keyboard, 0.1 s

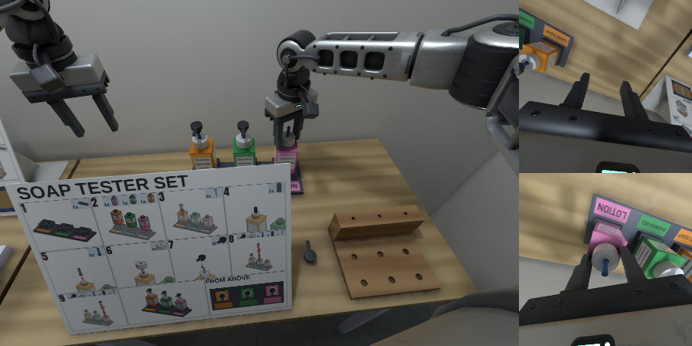R 70 390 461, 0 100 0, -85 -1 -53, 46. L -313 280 364, 0 100 0, -96 0 -28, 50. Base. Head -17 49. Camera 533, 0 75 66, 100 0 0

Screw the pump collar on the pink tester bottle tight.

R> q11
